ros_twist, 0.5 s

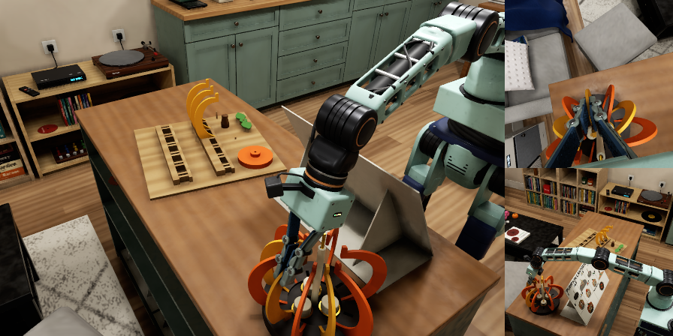R 808 129 177, 33 0 -94, 2 -100 0, 5. Base. Camera 1103 473 716, -45 -68 -58, -84 55 0

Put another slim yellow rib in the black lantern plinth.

twist: {linear: {x: 0.000, y: 0.001, z: -0.020}, angular: {x: 0.00, y: 0.00, z: 0.00}}
gripper: {position: 0.000}
cmd_vel: {linear: {x: 0.000, y: 0.000}, angular: {z: 0.000}}
